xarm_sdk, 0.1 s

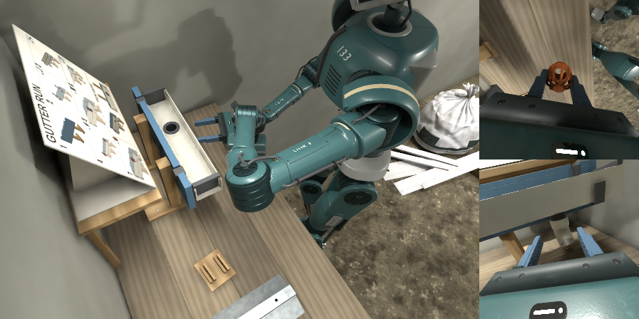R 520 24 148, 93 36 0, 36 -93 0, 68. L 334 155 169, -3 7 -100, -99 -15 2, 43. Base. Camera 261 772 1043, 9 -59 -80, -99 -16 0
right.set_servo_cartesian([519.8, 23.6, 148.5, -100.8, -89.8, -58.4])
right.set_gripper_position(523)
left.set_servo_cartesian([334.1, 155.1, 169.2, 179.1, 3.9, -81.7])
left.set_gripper_position(333)
base.move(0.0, 0.0, 0.0)

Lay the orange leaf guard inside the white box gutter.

right.set_servo_cartesian([519.6, 23.5, 148.7, -104.1, -89.8, -55.0])
left.set_servo_cartesian([373.7, 128.2, 199.1, 180.9, 3.0, -93.3])
left.set_gripper_position(256)
base.move(-0.1, 0.0, 0.0)
